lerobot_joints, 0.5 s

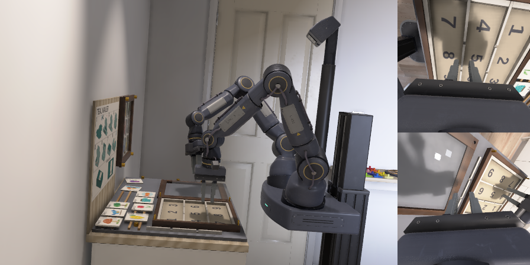R joints 3 37 21 96 -12 55 -6, 462 -61 974, -10 36 -93, -47 81 36, 25. L joints -7 30 0 112 -29 44 -59, 422 173 921, 1 0 -100, 100 3 1, 22. Torso joints 536. Base. Camera 521 1636 1332, -3 -99 -11, -100 2 8
{"right_j1.pos": 3.0, "right_j2.pos": 37.4, "right_j3.pos": 21.1, "right_j4.pos": 95.5, "right_j5.pos": -12.3, "right_j6.pos": 54.9, "right_j7.pos": -5.9, "right_grip.pos": 23, "left_j1.pos": -7.2, "left_j2.pos": 30.3, "left_j3.pos": 0.2, "left_j4.pos": 111.9, "left_j5.pos": -29.3, "left_j6.pos": 43.8, "left_j7.pos": -58.6, "left_grip.pos": 20, "t1.pos": 536.1, "forward.pos": 0.0, "left.pos": 0.0, "turn_left.pos": 0.0}

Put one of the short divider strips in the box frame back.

{"right_j1.pos": 28.9, "right_j2.pos": 40.6, "right_j3.pos": 38.3, "right_j4.pos": 104.3, "right_j5.pos": 17.5, "right_j6.pos": 49.5, "right_j7.pos": -24.9, "right_grip.pos": 23, "left_j1.pos": -4.2, "left_j2.pos": 30.0, "left_j3.pos": -6.2, "left_j4.pos": 103.5, "left_j5.pos": -22.8, "left_j6.pos": 48.6, "left_j7.pos": -43.6, "left_grip.pos": 23, "t1.pos": 536.1, "forward.pos": -0.1, "left.pos": 0.0, "turn_left.pos": 0.0}
